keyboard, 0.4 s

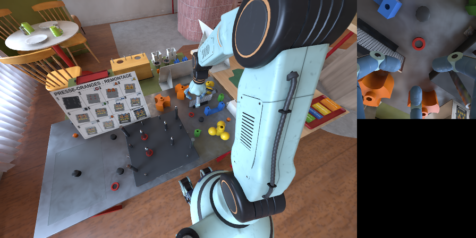R 102 542 470, 1 100 0, -84 1 -54, 48, tips 0 -32 132, 27 16 132, -28 15 132. Base. Camera 1489, 0 85 53, 100 0 0

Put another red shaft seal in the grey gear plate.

> a5 f77 s1
